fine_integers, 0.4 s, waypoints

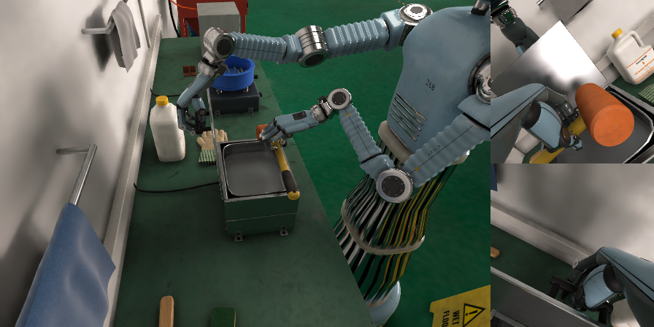R 706 -61 369, -39 23 -89, 91 0 -40, 0, tips 16 82 124, 24 90 126, 7 90 126, -11 90 121, -27 92 106. L 464 -87 261, 15 0 -99, -99 4 -15, 10, tips 16 -74 126, 25 -100 127, 6 -101 127, -12 -104 122, -27 -98 106. Camera 681 676 887, -11 -73 -67, -99 15 0
70596,-6052,36901,-19418,-18476,1792,0,1634,8180,12419,2436,9012,12647,666,9010,12596,-1112,8978,12139,-2707,9188,10632,46358,-8701,26069,-21017,21835,-1506,1027,1626,-7389,12550,2463,-10010,12727,617,-10123,12725,-1160,-10413,12189,-2720,-9837,10605

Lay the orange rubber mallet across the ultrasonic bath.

70572,-6052,36926,-19448,-18620,1751,0,1746,8811,12042,2272,8477,12400,644,8825,12536,-1113,9046,12150,-2744,9234,10622,46860,-14097,24488,-20730,22153,-1653,0,1674,-8924,11937,2263,-8624,12166,586,-9278,12371,-1146,-10033,12110,-2706,-9862,10602
